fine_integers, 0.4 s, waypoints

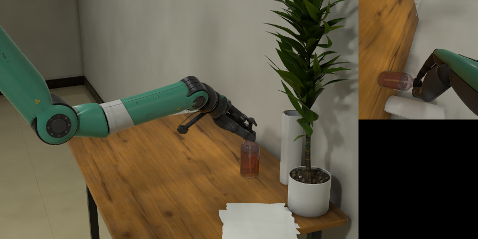R 851 131 136, 71 -26 -65, 35 94 1, 13, tips 22 36 153, 23 82 154, 9 56 79. Camera 133 -1316 800, 31 88 -36, 94 -34 -2
85095,13132,13564,4159,22502,-1735,1288,2162,3565,15324,2294,8185,15443,871,5601,7873

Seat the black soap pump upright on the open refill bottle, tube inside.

85093,13224,13325,4141,22494,-1734,0,2194,4012,15223,2345,7782,15392,872,5611,7877
